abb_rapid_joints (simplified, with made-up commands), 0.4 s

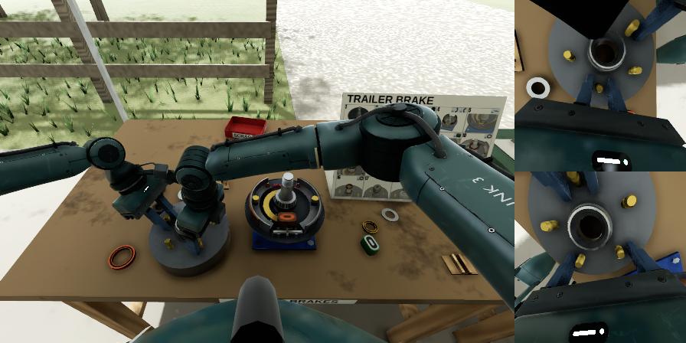R joints 86 -5 -106 80 88 -69 16, 402 121 862, 3 8 -100, 94 -33 0, 92. L joints 77 57 -96 98 106 -65 -75, 429 215 865, -13 -41 -90, -95 31 0, 25. Torso joints 406. Base. Head 0 44. Camera 111 0 1338, 72 0 -70, 0 -100 0
T_ROB_R: MoveAbsJ [86.2,-5.2,-106.4,80.1,87.6,-68.8,15.5], v10, fine, tool0;
T_ROB_R: g_MoveTo 91.9;
T_ROB_L: MoveAbsJ [77.0,57.2,-96.1,97.8,105.7,-65.4,-74.6], v10, fine, tool0;
T_ROB_L: g_MoveTo 24.9;
Set_torso [406.2];
Set_base [0.0,0.0,0.0];
Set_head [0.1,44.1];

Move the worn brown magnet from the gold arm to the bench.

T_ROB_R: MoveAbsJ [91.3,-2.0,-101.9,85.6,90.4,-73.2,18.5], v150, fine, tool0;
T_ROB_L: MoveAbsJ [82.8,58.9,-93.7,101.2,106.8,-70.9,-68.2], v150, fine, tool0;
Set_base [0.1,0.1,0.0];
